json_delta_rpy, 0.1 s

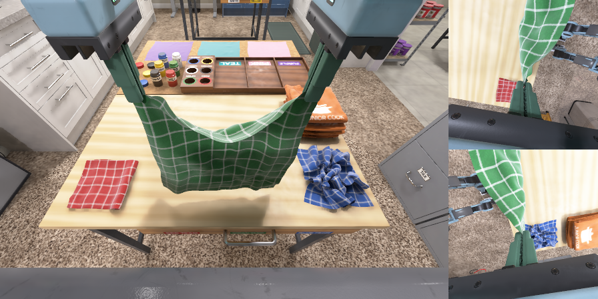R 429 -131 1112, 0 0 -100, 100 0 0, 2. L 426 131 1114, 0 0 -100, -100 1 0, 2. Base. Head 0 53. Camera 199 0 1272, 61 0 -80, 0 -100 0

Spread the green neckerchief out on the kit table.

{"right": {"grip": 0.04}, "left": {"grip": 0.05}, "base": {"forward": 0.1, "left": 15.2, "turn_left": -0.1}}
